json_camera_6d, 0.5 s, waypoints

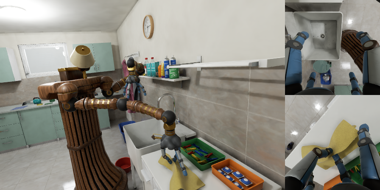R 183 403 895, 12 97 21, 93 -18 33, 4, tips 0 -12 180, 120 0 177, 0 11 180, -128 0 172. L -76 -9 1361, 10 97 21, -42 23 -88, 195, tips 0 110 179, 110 0 179, 0 -110 179, -110 0 179. Camera 1539, -10 -97 -20
{"right": {"position": [0.183, 0.403, 0.895], "rotation": [-0.357, -0.155, 0.921, 0.927, -0.180, 0.329], "gripper": 0.004, "thumb": [0.000, -0.012, 0.180], "index": [0.120, 0.000, 0.177], "middle": [0.000, 0.011, 0.180], "ring": [-0.128, 0.000, 0.172]}, "left": {"position": [-0.076, -0.009, 1.361], "rotation": [0.901, 0.002, -0.433, -0.422, 0.227, -0.878], "gripper": 0.195, "thumb": [0.000, 0.110, 0.179], "index": [0.110, 0.000, 0.179], "middle": [0.000, -0.110, 0.179], "ring": [-0.110, 0.000, 0.179]}}

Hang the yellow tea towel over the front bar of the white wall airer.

{"right": {"position": [0.145, 0.218, 0.887], "rotation": [-0.343, -0.132, 0.930, 0.894, -0.351, 0.280], "gripper": 0.000, "thumb": [0.000, 0.019, 0.158], "index": [0.128, 0.000, 0.171], "middle": [0.000, -0.031, 0.146], "ring": [-0.129, 0.000, 0.171]}, "left": {"position": [-0.076, -0.010, 1.361], "rotation": [0.901, 0.001, -0.433, -0.422, 0.226, -0.878], "gripper": 0.195, "thumb": [0.000, 0.110, 0.179], "index": [0.110, 0.000, 0.179], "middle": [0.000, -0.110, 0.179], "ring": [-0.110, 0.000, 0.179]}}
